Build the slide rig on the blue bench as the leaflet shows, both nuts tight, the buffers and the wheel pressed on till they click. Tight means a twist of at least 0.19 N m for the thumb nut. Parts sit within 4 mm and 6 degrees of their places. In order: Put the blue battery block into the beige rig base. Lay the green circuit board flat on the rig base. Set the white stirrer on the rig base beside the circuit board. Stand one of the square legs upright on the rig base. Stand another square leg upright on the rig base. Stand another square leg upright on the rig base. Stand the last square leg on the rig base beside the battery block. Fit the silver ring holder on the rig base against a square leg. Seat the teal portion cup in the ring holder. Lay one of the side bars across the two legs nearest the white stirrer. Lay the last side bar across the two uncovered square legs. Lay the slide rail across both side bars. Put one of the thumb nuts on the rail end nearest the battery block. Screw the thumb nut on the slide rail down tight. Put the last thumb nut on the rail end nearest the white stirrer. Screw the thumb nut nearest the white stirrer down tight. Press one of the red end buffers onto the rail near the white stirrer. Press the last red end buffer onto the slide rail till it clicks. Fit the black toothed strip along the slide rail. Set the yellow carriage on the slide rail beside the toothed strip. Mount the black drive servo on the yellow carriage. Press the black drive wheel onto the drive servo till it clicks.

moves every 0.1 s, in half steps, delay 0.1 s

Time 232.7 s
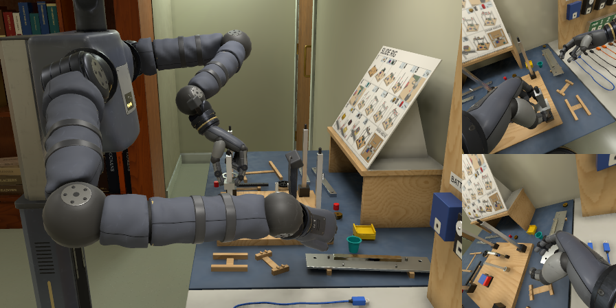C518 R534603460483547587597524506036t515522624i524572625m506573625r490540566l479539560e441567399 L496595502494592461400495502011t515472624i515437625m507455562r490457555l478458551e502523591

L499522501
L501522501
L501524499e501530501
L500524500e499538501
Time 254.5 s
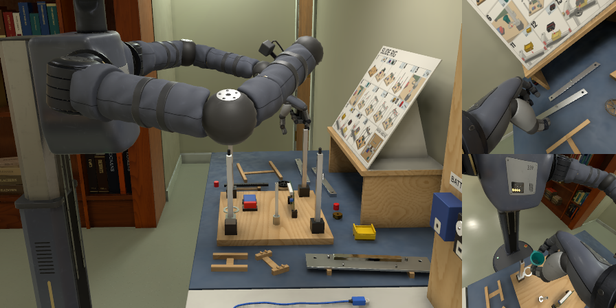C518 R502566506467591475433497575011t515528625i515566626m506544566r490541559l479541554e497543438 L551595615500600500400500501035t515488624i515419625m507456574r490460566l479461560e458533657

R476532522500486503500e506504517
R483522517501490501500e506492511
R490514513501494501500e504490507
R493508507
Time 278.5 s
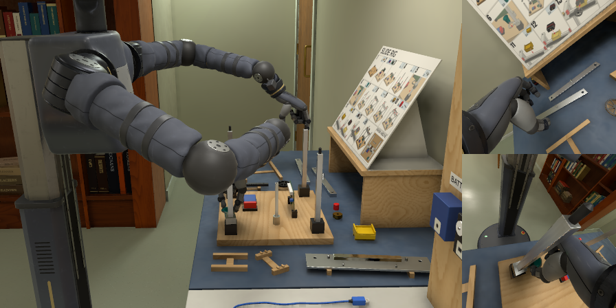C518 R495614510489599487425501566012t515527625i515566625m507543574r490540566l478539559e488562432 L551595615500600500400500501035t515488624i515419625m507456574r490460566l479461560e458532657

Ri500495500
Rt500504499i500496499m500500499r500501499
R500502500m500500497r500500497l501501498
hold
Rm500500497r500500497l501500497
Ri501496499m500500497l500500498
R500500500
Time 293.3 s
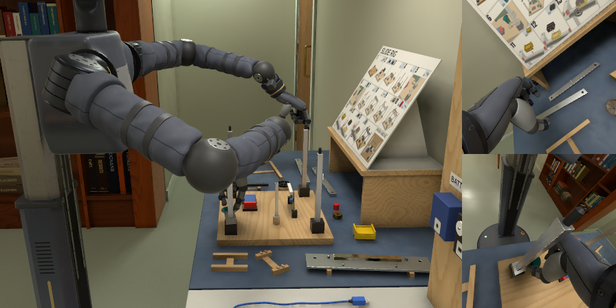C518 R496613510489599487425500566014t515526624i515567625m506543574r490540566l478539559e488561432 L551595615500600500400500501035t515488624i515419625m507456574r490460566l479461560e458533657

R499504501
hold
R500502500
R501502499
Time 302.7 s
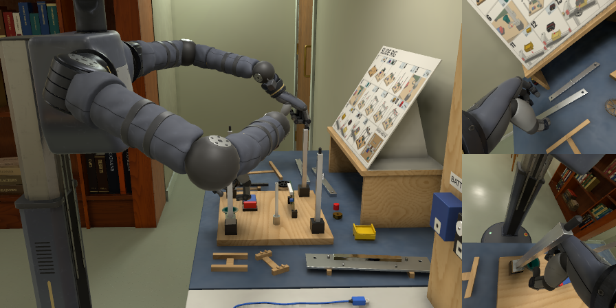C518 R496611509494599490417500555023t517520606i517573607m506544574r490540566l479539560e489560433 L551595615500600500400500501035t515488624i515419625m507456574r490460566l479461560e458532657

R500512500t500501500i500499500m501500500r500500499l499500500
R500518500t500501500i500498500m501500500r500500499l500500499
R500520500t500502500i500499500m500500501r500500501l500500501
R500518500t500502500i500498500m499500500r500500499l501500500
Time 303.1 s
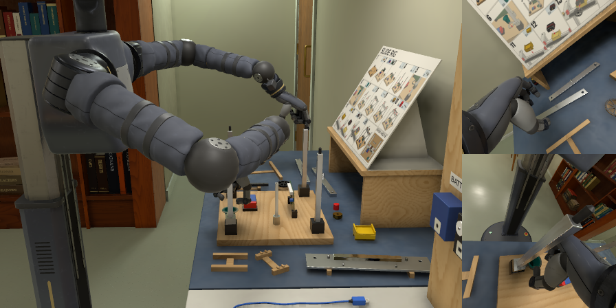C518 R496614509493599490417500555021t516521606i517571607m507544574r490540565l479539559e488562433 L551595615500600500400500501035t515488624i515419625m507456574r490460566l479461560e458532657

R500514500i500499500m500500501r500500501l500500501
R499512499t500502500i500498500m500500499r500500499l500500499
R499508499t500501500i500500501m500500501r500500501l500500501
R500506500i500501500l500500501
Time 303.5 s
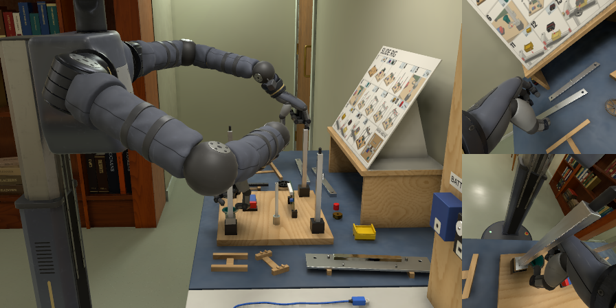C518 R495617509494599490416500555018t516524606i517570608m506543574r490540565l479539559e488563433 L551595615500600500400500501035t515488624i515419625m507456574r490460566l479461560e458532657

Ri500501500m500500501l500500501
hold
R500500500l500500499
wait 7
R500502500
R500504500
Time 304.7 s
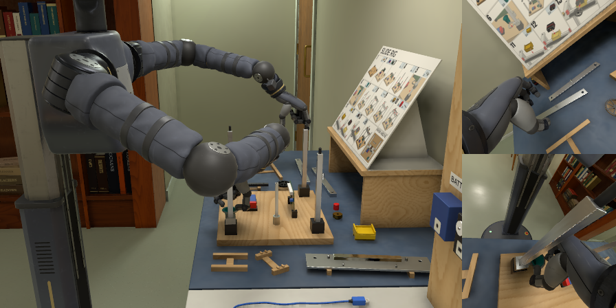C518 R496618509494599490417500555018t516524606i517571608m506543575r490540566l478539559e488563433 L551595615500600500400500501035t515488624i515419625m507456574r490460566l479461560e458532657

R500504500
hold
R500502500
hold
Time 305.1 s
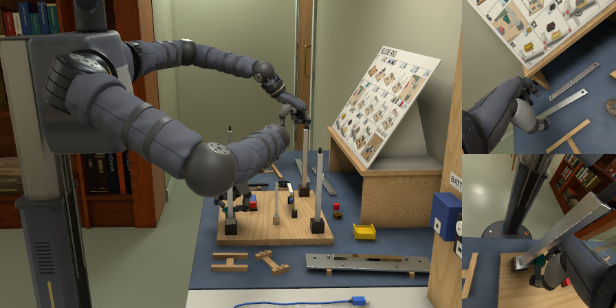C518 R496618509494599490417500555018t516524606i517571608m506543575r490540566l478539559e488564434 L551595615500600500400500501035t515488624i515419625m507456574r490460566l479461560e458532657

hold
hold
Rt501505500i500495500
hold
Ri501495500
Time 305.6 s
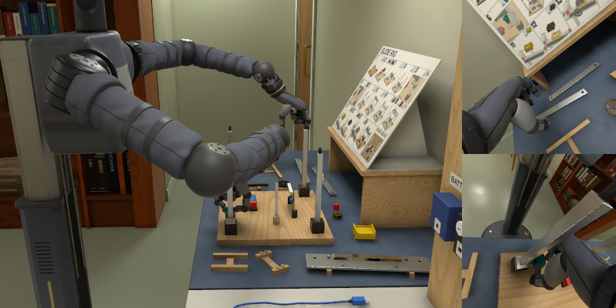C518 R496619509494599490417500555013t517527606i517568608m506543575r490540566l478539559e488564434 L551595615500600500400500501035t515488624i515419625m507456574r490460566l479461560e458532657

Ri500500499
R500500500i500501500
Rt500498500i500498499m500500499
Rt500499500i501496500m500500497r500500497l500500498
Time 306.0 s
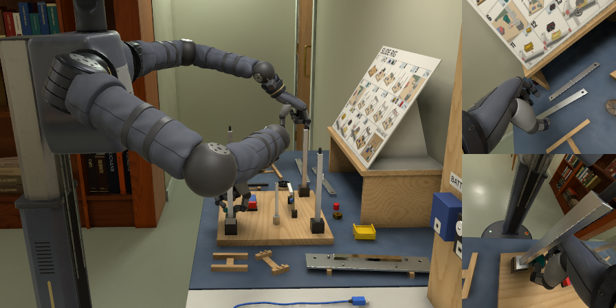C518 R496619509494599490417500555012t517528606i517567608m506543574r490540566l478539559e488564434 L551595615500600500400500501035t515488624i515419625m507456574r490460566l479461560e458532657

Ri501496499m500500497l501500497
Rt500501500i500499500m500500501r500500501l500500501
Rt500502500l500500502
R500498500l500500502
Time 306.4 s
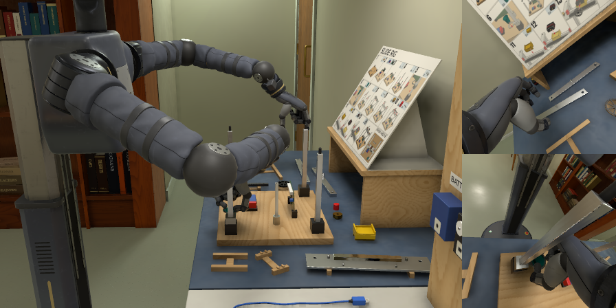C518 R496619509494599490417500555010t517529606i518564607m506543574r490540566l478539559e488564434 L551595615500600500400500501035t515488624i515419625m507456574r490460566l479461560e458532657

R500496500
R500496500
hold
R499498499
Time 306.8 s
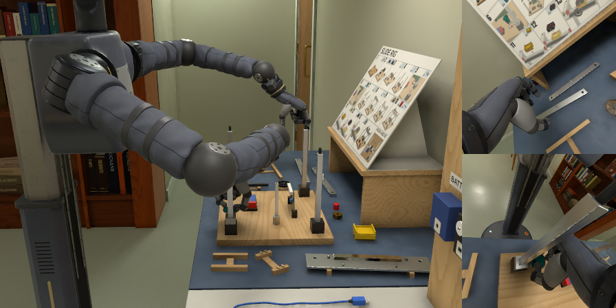C518 R496618509494599490416500555009t517530606i518564607m506543574r490540566l479539560e488563434 L551595615500600500400500501035t515488624i515419625m507456574r490460566l479461560e458532657

hold
R500498500
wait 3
R500494500499502501500
R500486500497502503500
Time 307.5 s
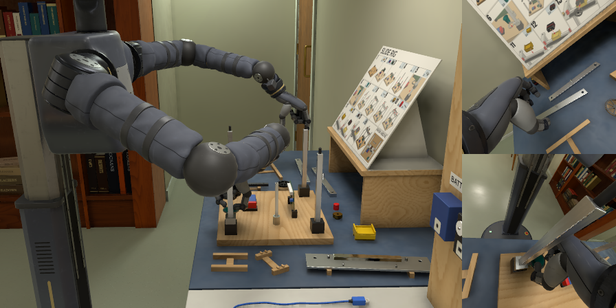C518 R496618509493599490417500555009t517530606i518564607m506543574r490540566l479539560e488563434 L551595615500600500400500501035t515488624i515419625m507456574r490460566l479461560e458532657

R501478501494504503500
R500472503494506503500
R501472504492506506500
R503474506490508507500
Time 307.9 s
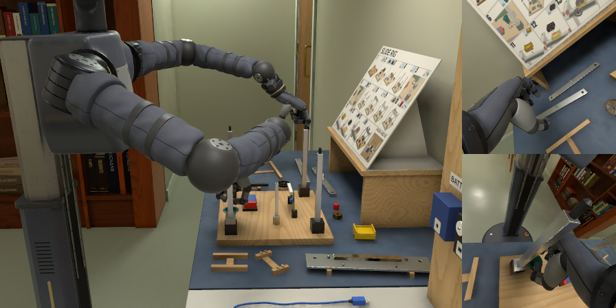C518 R496613509491599487418500558009t517530606i518564607m506543574r490540566l479539560e489562434 L551595615500600500400500501035t515488624i515419625m507456574r490460566l479461560e458532657

R503478508486512509500
R502480513483516512500
R499480516483516512500
R497482514483514512500
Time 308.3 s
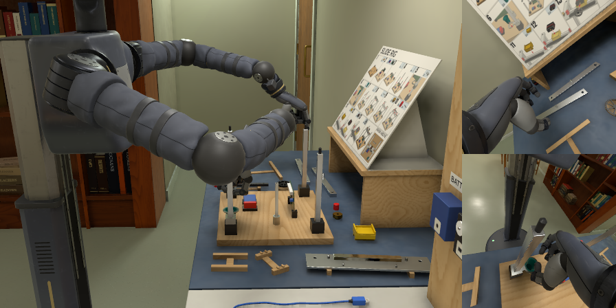C518 R496607512481596477425501566009t517530606i518564607m506543574r490540566l479539560e493559439 L551595615500600500400500501035t515488624i515419625m507456574r490460566l479461560e458532657

R495490520485512510500e515490525
R490500527487512507500
R486502531489510506500
R485502530490510507500
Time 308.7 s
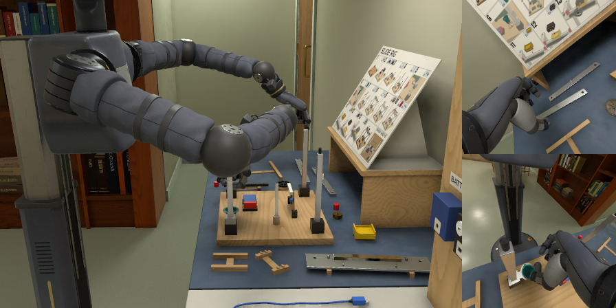C518 R494606516473591469431504572009t517530606i518564607m506543574r490540566l479539560e495558445 L551595615500600500400500501035t515488624i515419625m507456574r490460566l479461560e458532657

R488502524490510507500
R489502517492508506500
R493502513494506503500
R496502510497504503500
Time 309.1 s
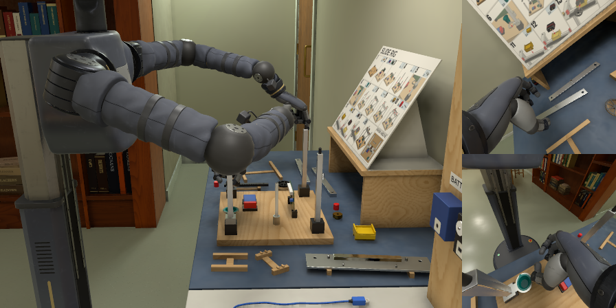C518 R491606521466587465436506576009t517530606i518564607m506543574r490540566l479539560e496559449 L551595615500600500400500501035t515488624i515419625m507456574r490460566l479461560e458532657

hold
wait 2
Rt500499502i499502503
Rt501494509i498509511
Rt500479517i496524517
